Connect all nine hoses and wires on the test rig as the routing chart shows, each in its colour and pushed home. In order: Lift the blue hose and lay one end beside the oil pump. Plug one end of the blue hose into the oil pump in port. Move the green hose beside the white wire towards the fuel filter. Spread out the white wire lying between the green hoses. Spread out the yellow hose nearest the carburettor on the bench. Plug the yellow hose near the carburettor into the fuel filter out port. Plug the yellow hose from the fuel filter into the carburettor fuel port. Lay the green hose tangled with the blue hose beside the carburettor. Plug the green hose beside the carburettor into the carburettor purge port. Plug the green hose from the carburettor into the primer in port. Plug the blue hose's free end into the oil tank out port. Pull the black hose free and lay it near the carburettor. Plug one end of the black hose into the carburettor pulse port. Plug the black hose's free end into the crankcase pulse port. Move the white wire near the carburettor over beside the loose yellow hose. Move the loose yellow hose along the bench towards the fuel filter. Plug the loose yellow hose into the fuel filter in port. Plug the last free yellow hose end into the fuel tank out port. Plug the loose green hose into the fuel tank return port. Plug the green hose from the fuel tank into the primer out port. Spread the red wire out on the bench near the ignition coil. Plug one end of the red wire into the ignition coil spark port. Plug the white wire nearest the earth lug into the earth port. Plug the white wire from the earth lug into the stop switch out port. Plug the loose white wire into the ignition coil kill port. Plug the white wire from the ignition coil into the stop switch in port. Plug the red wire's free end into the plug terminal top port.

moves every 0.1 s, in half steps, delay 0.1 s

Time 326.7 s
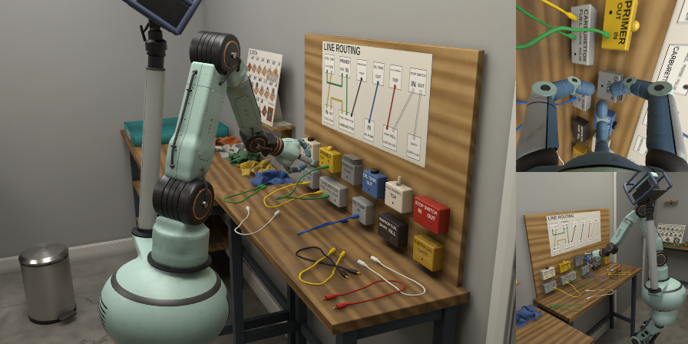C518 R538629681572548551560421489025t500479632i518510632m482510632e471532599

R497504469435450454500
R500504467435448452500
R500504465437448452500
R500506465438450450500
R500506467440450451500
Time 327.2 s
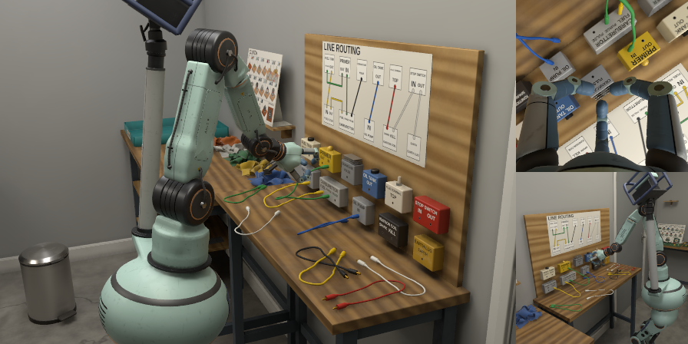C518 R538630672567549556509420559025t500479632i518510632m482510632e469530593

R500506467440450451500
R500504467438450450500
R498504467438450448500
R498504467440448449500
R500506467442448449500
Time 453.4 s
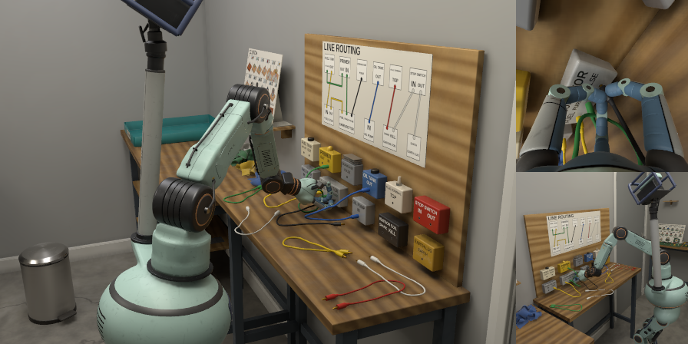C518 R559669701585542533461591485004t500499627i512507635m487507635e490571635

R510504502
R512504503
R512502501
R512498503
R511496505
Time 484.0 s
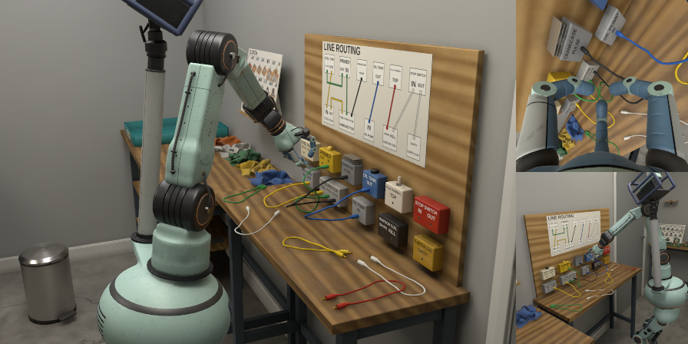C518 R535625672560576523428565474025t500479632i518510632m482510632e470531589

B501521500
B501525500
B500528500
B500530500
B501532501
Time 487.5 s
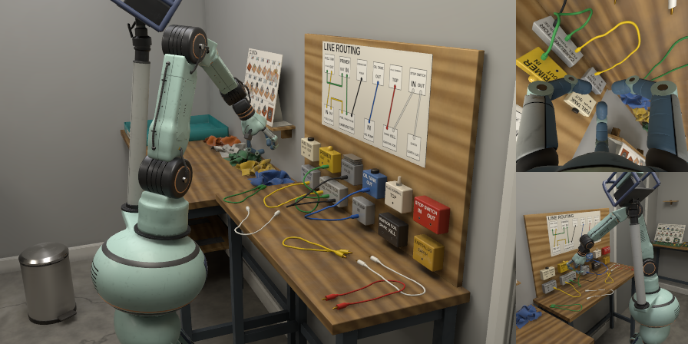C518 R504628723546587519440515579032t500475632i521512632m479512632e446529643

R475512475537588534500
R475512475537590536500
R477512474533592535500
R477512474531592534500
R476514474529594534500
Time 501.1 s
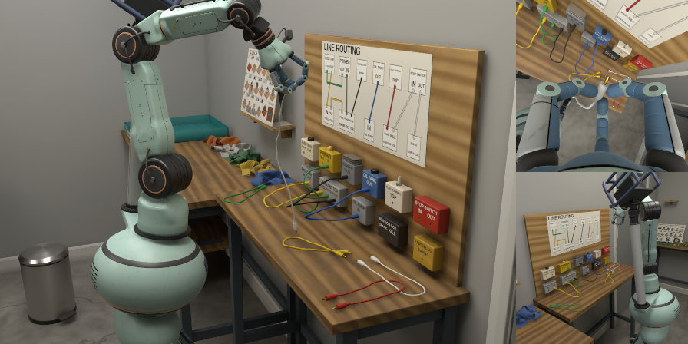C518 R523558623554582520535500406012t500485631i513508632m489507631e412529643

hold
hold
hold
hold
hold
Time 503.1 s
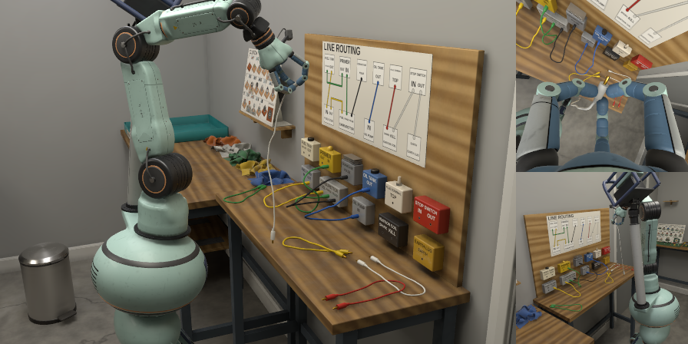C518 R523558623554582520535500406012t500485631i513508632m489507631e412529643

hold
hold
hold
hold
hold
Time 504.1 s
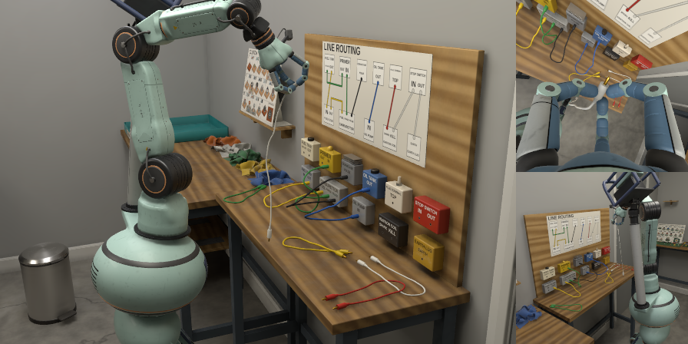C518 R523558623554582520535500406012t500485631i512508631m489507631e412529643

hold
hold
hold
hold
hold
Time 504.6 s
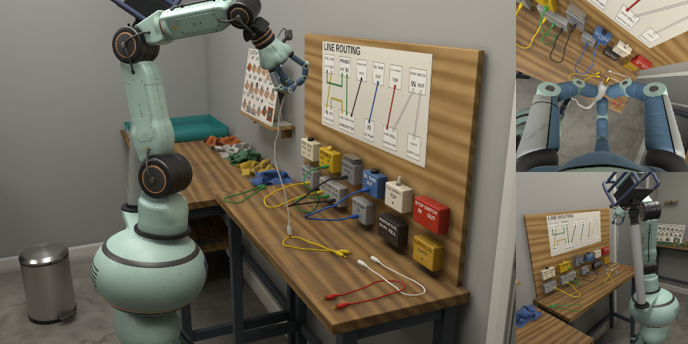C518 R523558623554582520535500406012t500485631i512508631m489507631e412529643

hold
hold
hold
hold
hold
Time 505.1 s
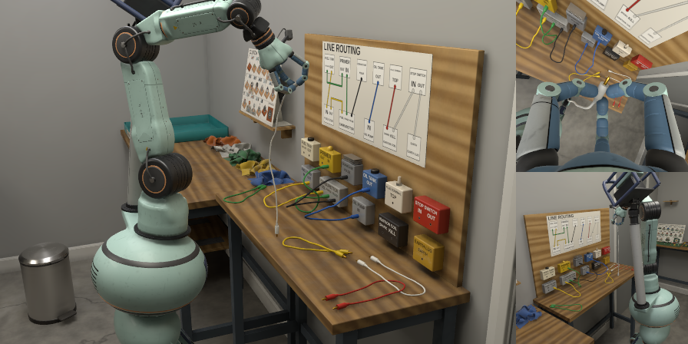C518 R523558623554582520535500406012t500485631i512508631m489507631e412529643

hold
hold
hold
hold
hold
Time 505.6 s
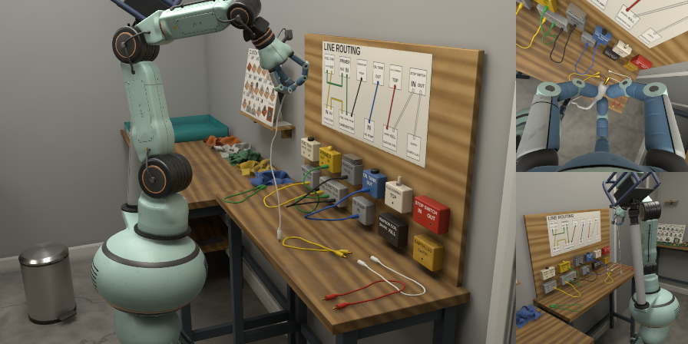C518 R523558623554582520535500406012t500485631i512508631m489507631e412529643

hold
hold
hold
hold
hold
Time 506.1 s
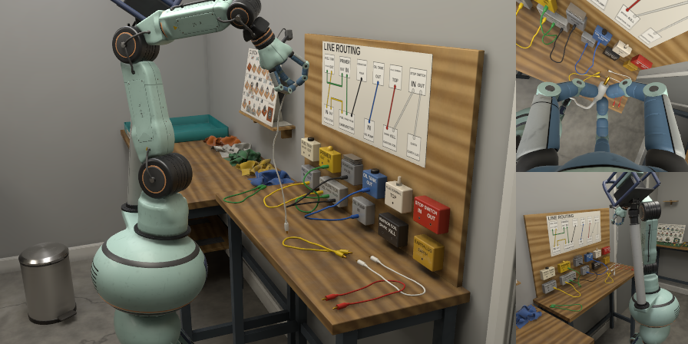C518 R523558623554582520535500406012t500485631i512508631m489507631e412529643

hold
hold
hold
hold
hold
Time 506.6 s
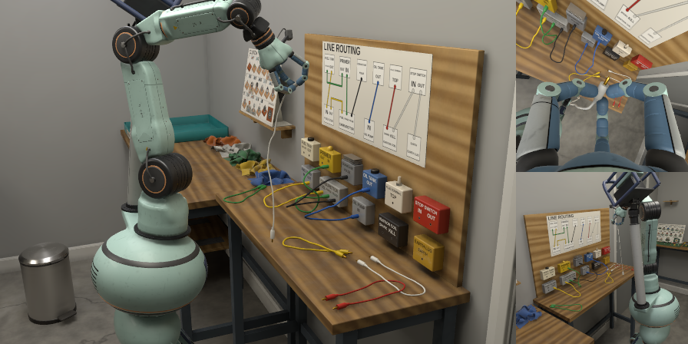C518 R523558623554582520535500406012t500485631i512508631m489507631e412529643

hold
hold
hold
hold
hold
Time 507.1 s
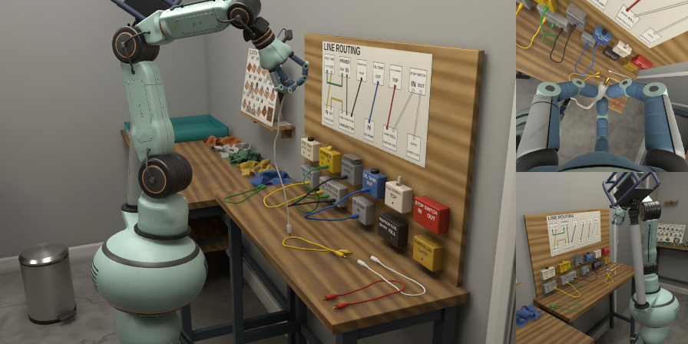C518 R523558623554582520535500406012t500485631i512508631m489507631e412529643

hold
hold
hold
hold
hold
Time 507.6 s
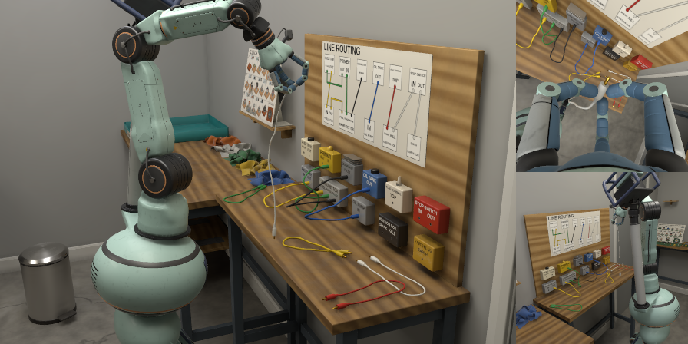C518 R523558623554582520535500406012t500485631i512508631m489507631e412529643

hold
hold
hold
hold
hold
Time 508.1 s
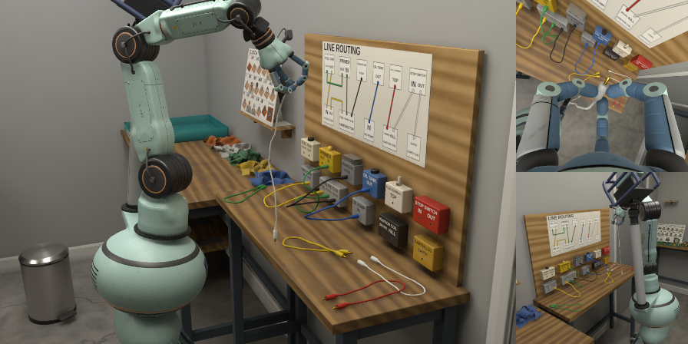C518 R523558623554582520535500406012t500485631i512508631m489507631e412529643

hold
hold
hold
hold
hold
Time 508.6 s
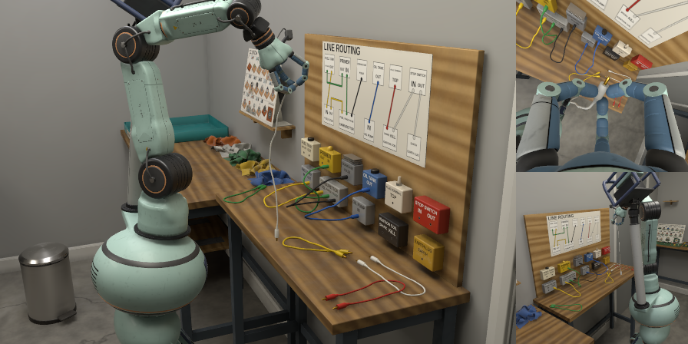C518 R523558623554582520535500406012t500485631i512508631m489507631e412529643

hold
hold
Ri500497500
hold
hold
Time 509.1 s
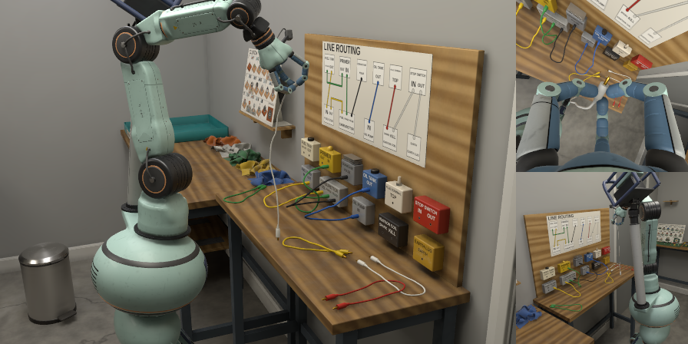C518 R523558623554582520535500406012t500485631i512508631m489507631e412529643

hold
hold
R532500512
R566500518500500502500
R581506499495500513500
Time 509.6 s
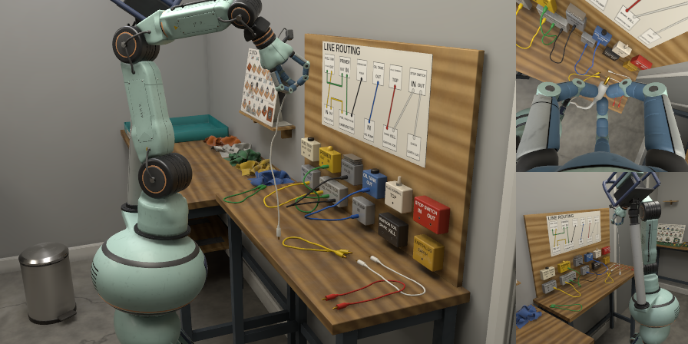C518 R525558624554582520535500406012t500485631i512508632m489507631e414528641

R576512473490502522500i498496498m504493495
R570514457492502525500i500497499m503494496
R562512449493500519500
R556512439495500513500
R548512436496500509500i498496498m504493495
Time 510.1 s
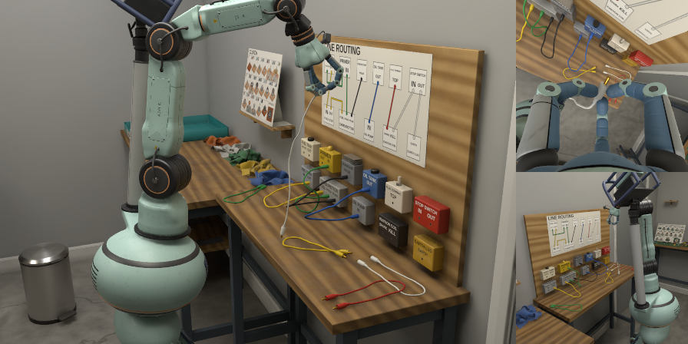C518 R545561616538591514534500406012t500485631i512508631m489507631e440527631

R545512433497500505500t500508495i497495497m505493494
R544512430t500506497i500496499m503494496
R541512434500500502500
R538514435t500507496i499496498m504493495
R535516441t500506496i500497499m503494496
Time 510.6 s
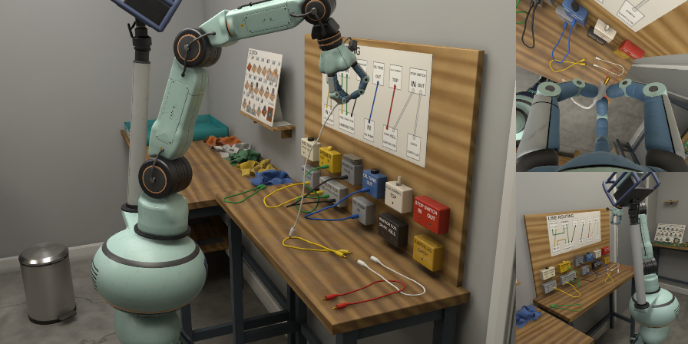C518 R557564598533594512534500406012t500485631i512508631m489507631e459531622

R530518452498500500500t500507496i499496498m504494495
R522522462t500506496i500496499m503494496
R515524471
R509526480
R503528486500502502500
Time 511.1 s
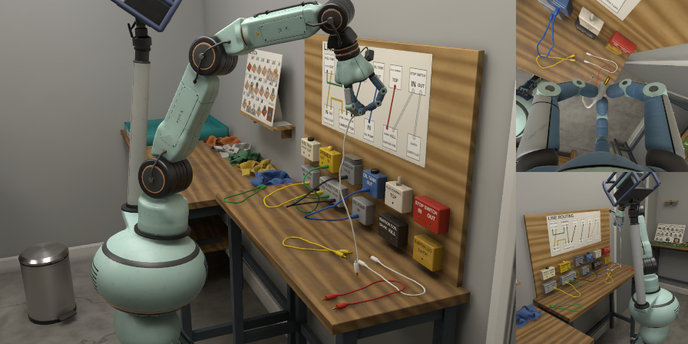C518 R564570586532594512534500406012t500485631i512508631m489507631e469536615

R494532490
R486536488498500501500
R477540486497500503500
R470544487497500505500i499496499
R462548487498500508500i500496499
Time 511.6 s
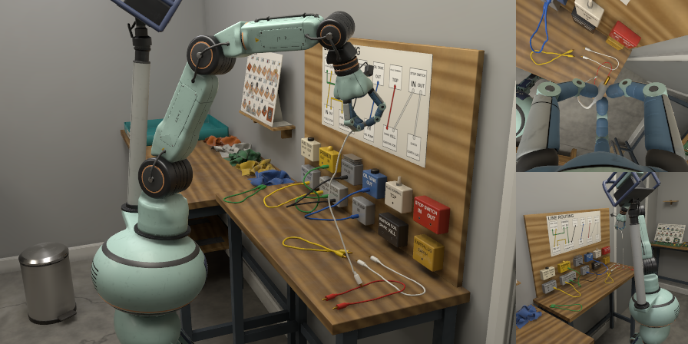C518 R562579582531595511534500406012t500485631i512508631m489507631e467535615

R456550485498500508500t500507496i498496498m504494495
R452554484496500509500i497495497m505493494
R452556484496500509500t500508495i496494496m506492493
R452556484496500509500m506492494
R451554482496500509500
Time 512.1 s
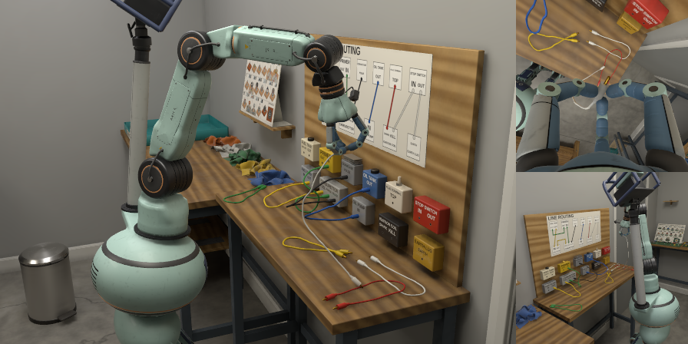C518 R550594578524597508534500406012t500485631i512508631m489507631e461532618

R450554484498500510500t500507496
R452556486498500510500
R455558491496500509500
R459562500496500509500
R463568510496500509500
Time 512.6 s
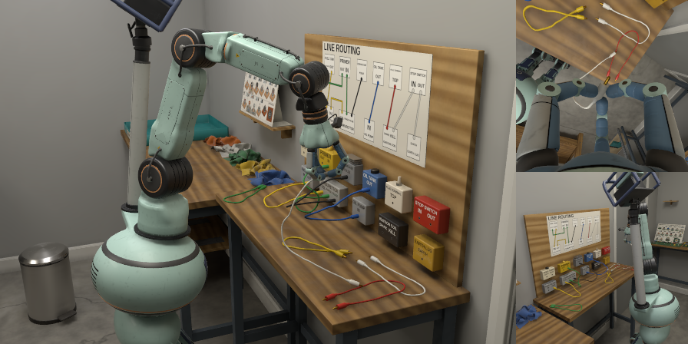C518 R537609574516599505534500406012t500485631i512508631m489507631e457530619

R469568519498500510500
R473568526498500510500
R476568531496500507500
R479566534496500507500
R481566535498500508500
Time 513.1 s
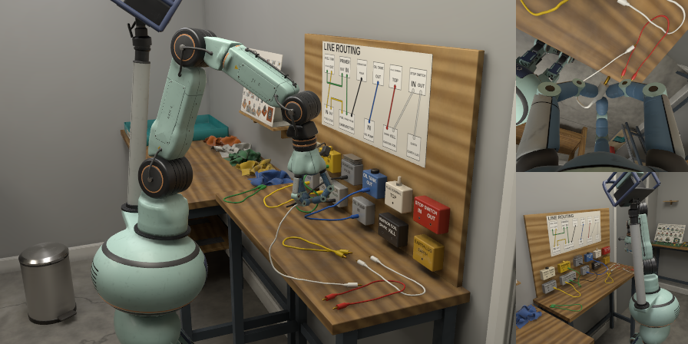C518 R529626578509600503534500406012t500485631i512508631m489507631e456530621

R488566534498500508500
R494568534499500506500i498495498m505494495
R504568534499500504500i497494497m506493494
R513566532499500504500
R523564526497500503500
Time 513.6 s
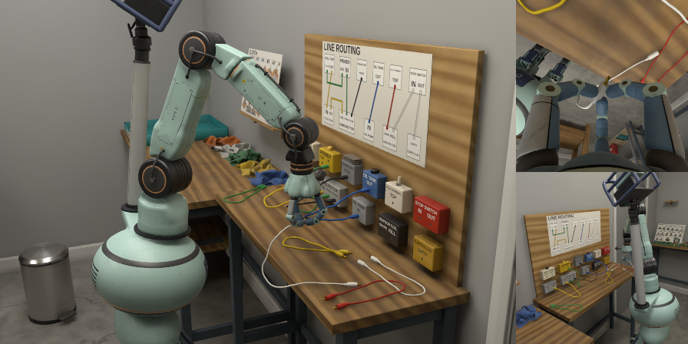C518 R525645588502600501534500406012t500485631i512508631m489507631e462532620

R529566524
R536562523
R540558520
R541560518
R539560518
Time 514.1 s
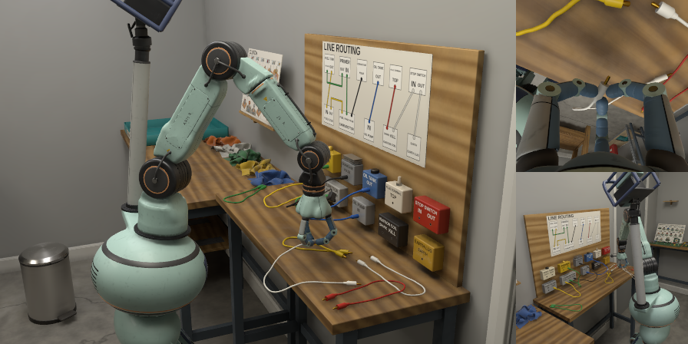C518 R534664595500600499534499406012t500485631i512508631m489507631e477540618

R535558517
R532552514
R519540509
R507526504
R501512502i499495498m504494496
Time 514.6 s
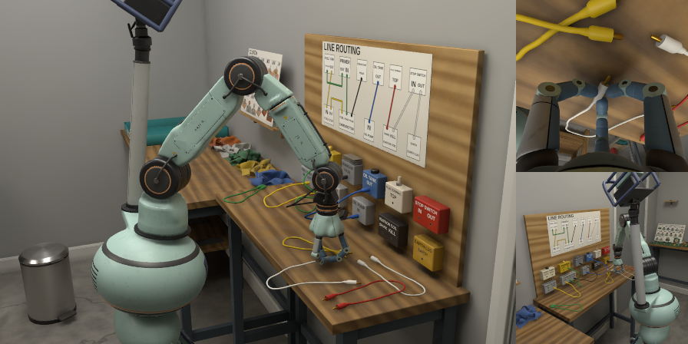C518 R542679599500600499534499406012t500485631i512508631m489507631e490549617

R500504500t500505497i500496499m503495497
hold
Rt500506497
hold
hold
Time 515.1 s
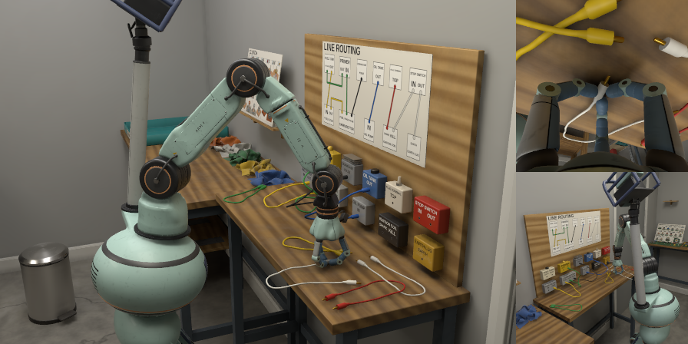C518 R543681599500600499534499406012t500485631i512508632m489507631e491550617

Rt500503498i500498499m501497498
Rt500500499i499500500m501500500
Rt500497500i501501500m498501500
Rt500495500i504502500m496502500
Rt500491500i508504500m491505500
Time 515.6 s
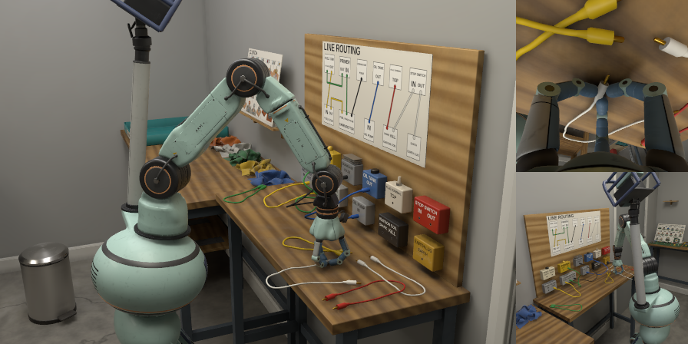C518 R543681599500600499534499406013t500484631i513508632m489507631e491550617

Rt500493501m492505501
Ri505503501
hold
hold
Rm499500501
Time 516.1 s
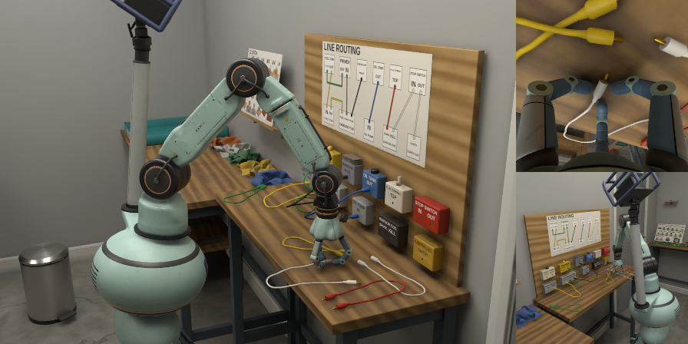C518 R543680599500600499534499406031t500476632i520512632m480512632e491550617

R500492500
R500476500
R500458500
R500444500
R500444500
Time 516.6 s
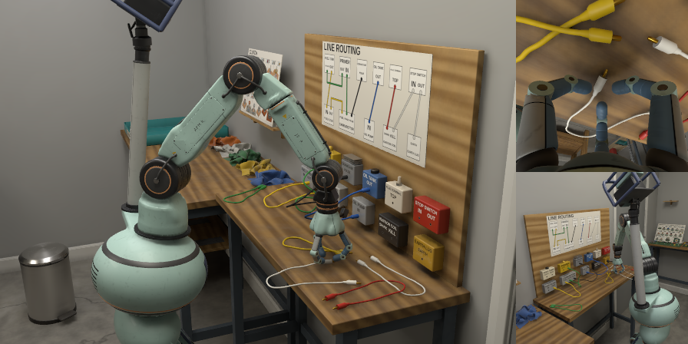C518 R543675599500600499534499406032t500476633i521512633m479512633e488547618

R500454498
R500472498
R502488499
hold
R500500500
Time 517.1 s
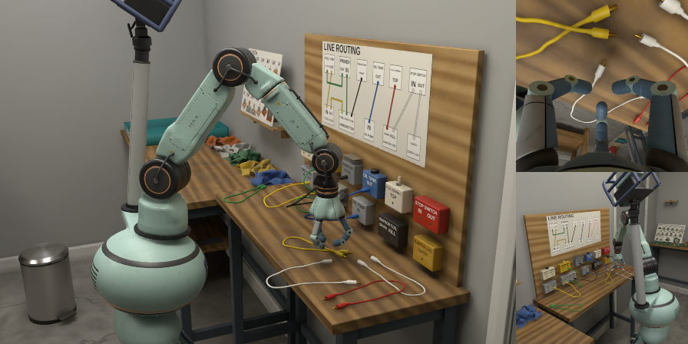C518 R543665599500600499534499406032t500476633i521512633m479512633e482543619

hold
hold
hold
R503492505502510500500
R506482510502522500500
R508474516500538500500
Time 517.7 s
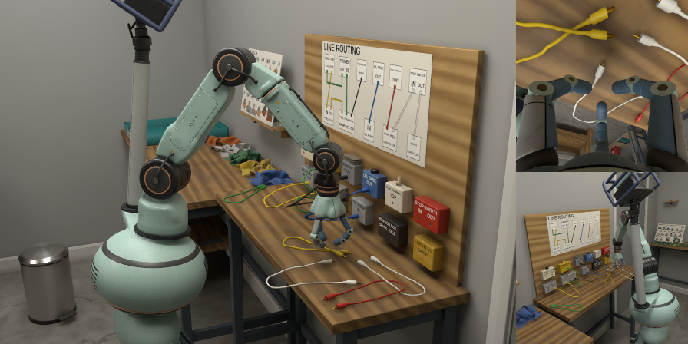C518 R543664599500600500529500404032t500476633i521512633m479512633e482543619

R508470525500550500500
R511470529500562500500
R513474532500570500500
R514484534500572500500
R514494534500570500500
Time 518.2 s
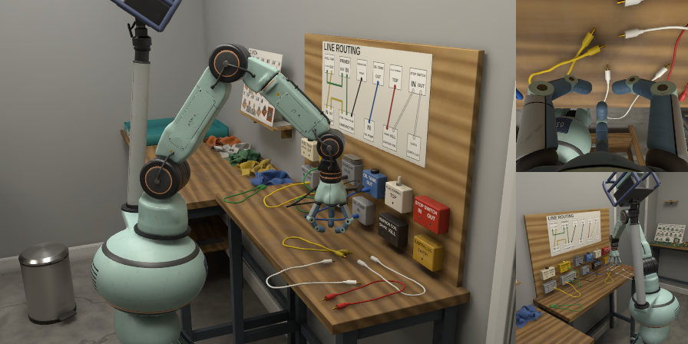C518 R546657607500600500475500403032t500476633i521512633m479512633e479541622

R513502530500564500500
R510508525502556500500
R508512518502542500500
R505512512500526500500
R502508507500512500500
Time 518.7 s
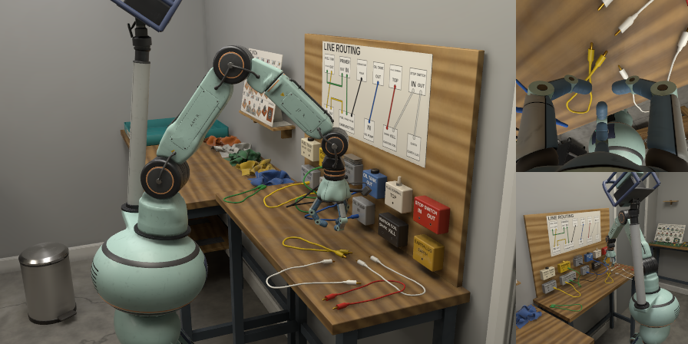C518 R549658613500600500433500426032t500476633i521512633m479512633e481542625

hold
hold
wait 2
R506512493500502500500
R514526485
R524542477500502500500
